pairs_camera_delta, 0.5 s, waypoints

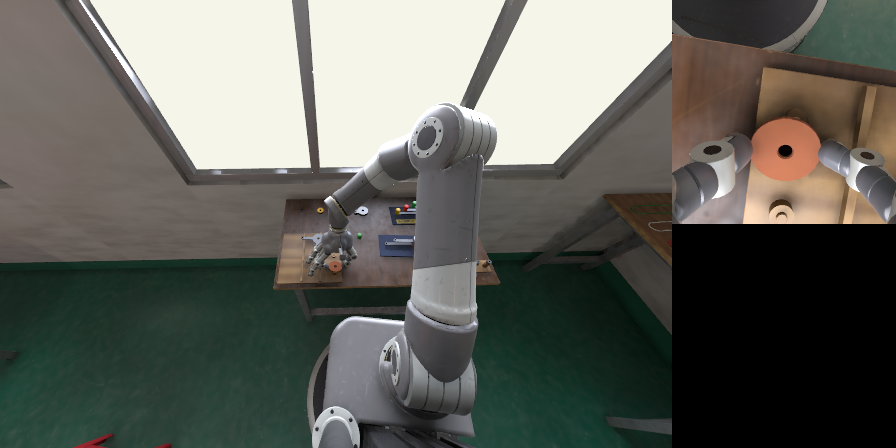R -1 160 881, -4 78 62, -99 5 -13, 48, tips 0 -35 175, 30 99 174, 0 36 177, -30 105 172. Base. Camera 1596, 0 -59 -81

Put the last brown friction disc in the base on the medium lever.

position x=+0 y=-6 z=-6 rotation rx=+0.0 ry=+0.0 rz=+0.0 grip=-15 thumb thumb_x=+0 thumb_y=+11 thumb_z=-3 index index_x=+0 index_y=-4 index_z=+1 middle middle_x=+0 middle_y=-17 middle_z=-4 ring ring_x=+0 ring_y=-5 ring_z=+3 | base forward=+0 left=+0 turn_left=+0.0
